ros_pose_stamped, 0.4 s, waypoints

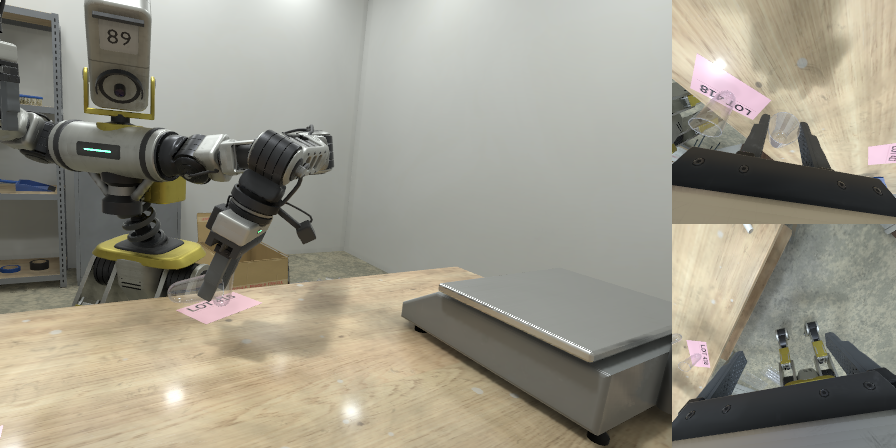R 401 45 280, 0 0 -100, 0 -100 0, 110. L 403 470 76, 5 -38 -93, 99 11 1, 39. Camera 935 765 298, -96 -22 -19, -24 97 9
right_pose: {position: {x: 0.4006, y: 0.0447, z: 0.2800}, orientation: {x: -1.000, y: 0.000, z: 0.000, w: 0.000}}
right_gripper: {position: 0.1100}
left_pose: {position: {x: 0.4025, y: 0.4703, z: 0.0761}, orientation: {x: 0.656, y: 0.730, z: -0.127, w: 0.146}}
left_gripper: {position: 0.0394}

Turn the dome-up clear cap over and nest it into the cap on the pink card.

right_pose: {position: {x: 0.4007, y: 0.0446, z: 0.2800}, orientation: {x: -1.000, y: 0.000, z: 0.000, w: 0.000}}
left_pose: {position: {x: 0.3739, y: 0.4585, z: 0.1504}, orientation: {x: 0.688, y: 0.725, z: 0.017, w: -0.019}}
left_gripper: {position: 0.0357}
